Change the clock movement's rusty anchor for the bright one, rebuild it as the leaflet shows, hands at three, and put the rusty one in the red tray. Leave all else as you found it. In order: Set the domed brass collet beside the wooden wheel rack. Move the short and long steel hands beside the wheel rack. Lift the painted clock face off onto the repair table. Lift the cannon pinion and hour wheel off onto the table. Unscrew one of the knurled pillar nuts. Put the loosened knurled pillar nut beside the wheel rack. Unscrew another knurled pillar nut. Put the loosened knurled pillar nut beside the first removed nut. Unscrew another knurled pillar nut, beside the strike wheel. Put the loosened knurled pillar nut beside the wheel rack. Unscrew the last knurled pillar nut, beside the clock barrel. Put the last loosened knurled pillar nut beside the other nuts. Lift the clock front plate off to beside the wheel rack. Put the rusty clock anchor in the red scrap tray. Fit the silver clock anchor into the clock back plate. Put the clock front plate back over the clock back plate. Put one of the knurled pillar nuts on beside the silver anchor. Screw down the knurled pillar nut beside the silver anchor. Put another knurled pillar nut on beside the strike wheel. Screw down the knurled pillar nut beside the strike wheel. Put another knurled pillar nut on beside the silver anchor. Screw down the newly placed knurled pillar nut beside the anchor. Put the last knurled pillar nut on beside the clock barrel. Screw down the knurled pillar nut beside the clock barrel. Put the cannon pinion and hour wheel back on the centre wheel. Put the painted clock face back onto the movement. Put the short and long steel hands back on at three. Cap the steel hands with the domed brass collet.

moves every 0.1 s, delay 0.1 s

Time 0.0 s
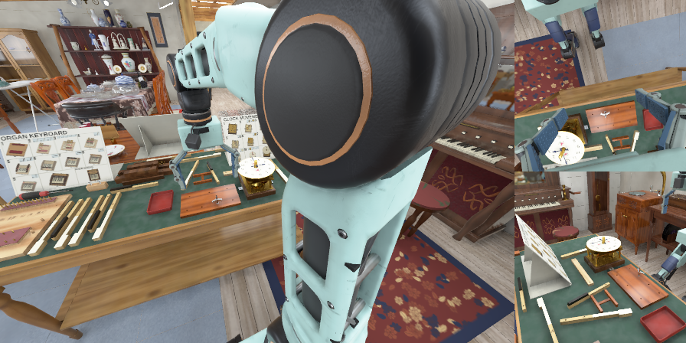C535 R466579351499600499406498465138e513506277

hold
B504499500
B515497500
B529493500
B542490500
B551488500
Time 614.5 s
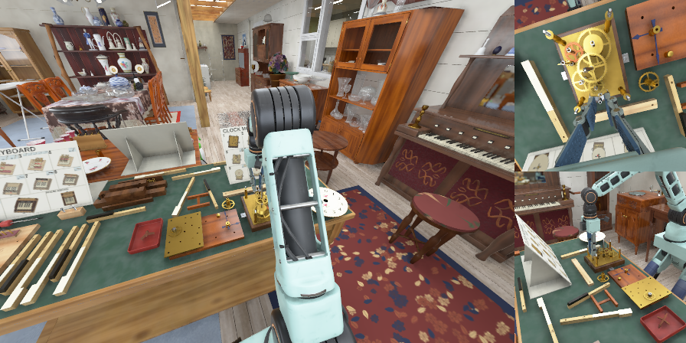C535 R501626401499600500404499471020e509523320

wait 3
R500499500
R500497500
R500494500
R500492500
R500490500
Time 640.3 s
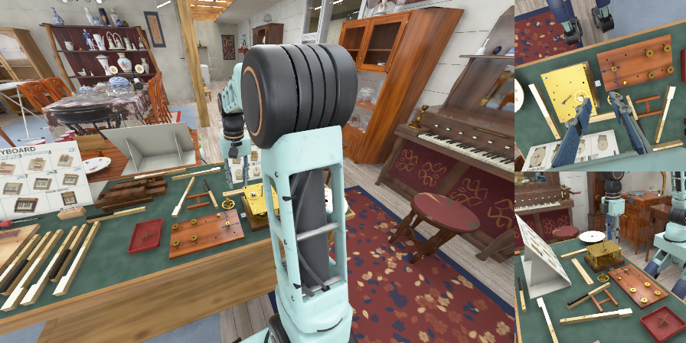C535 R482602378499600499405499469042e508511297

R460506491
R460508491
R461511491500499500500
R463516490
R465520490
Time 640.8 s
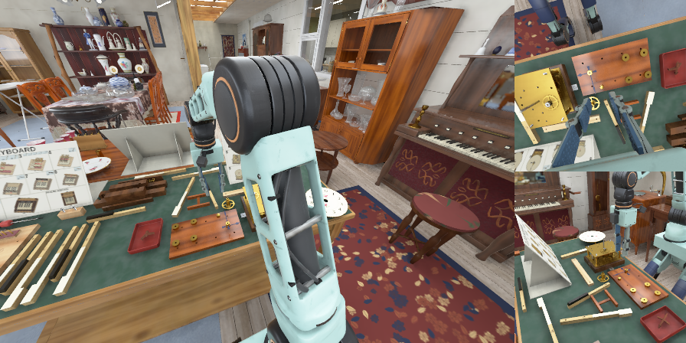C535 R458607372499600499406499467042e501513299

R466520491500499501500
R467521492
R469524491
R471527491
R478529493500499501500
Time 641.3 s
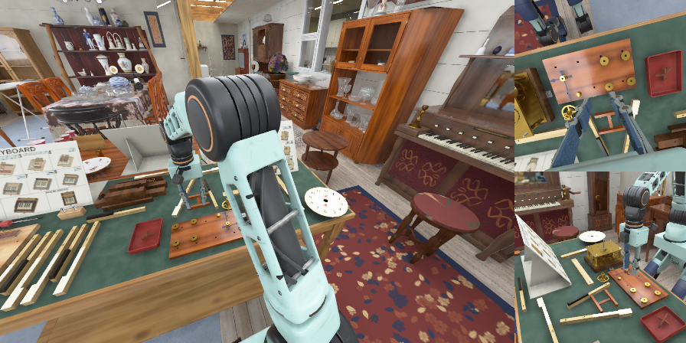C535 R442618368499600499406498467042e492518303

R487530496
R494527497
R498522499500499500500
R500515500
R501511499
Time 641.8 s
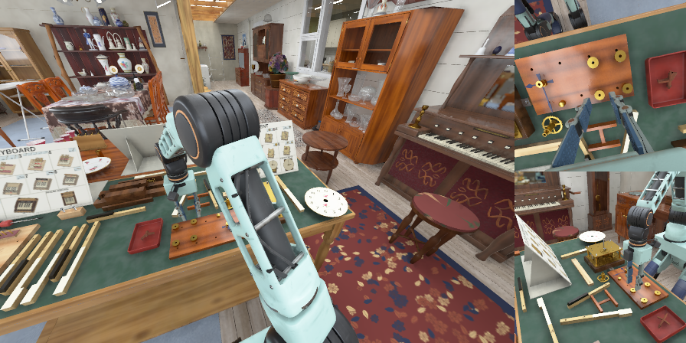C535 R434633366499600499406498465042e486523308

R501506500
hold
hold
R500499500
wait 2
R500504499
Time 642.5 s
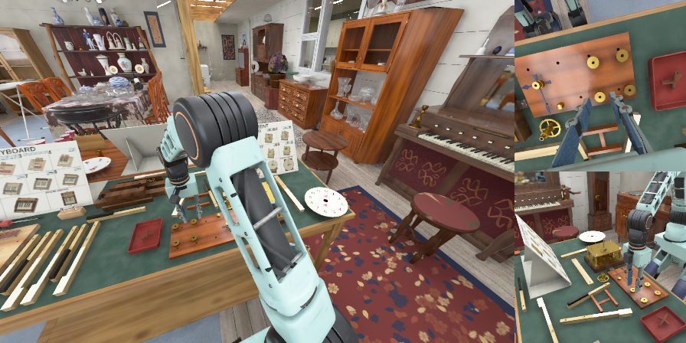C535 R435635366498600499406498465042e485524308

R500507499
R500508499
R500508500
R500508500
R500508500
